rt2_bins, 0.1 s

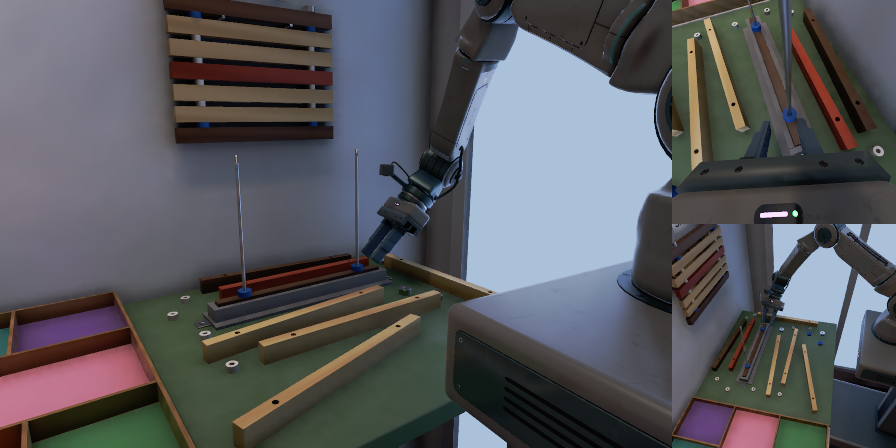R 625 6 68, 10 66 -75, 99 -15 0, 38. Base. Camera -103 461 315, 87 -45 -21, -46 -89 -1

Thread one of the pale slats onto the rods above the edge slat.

0 116 131 128 124 128 133 167 128 128 128
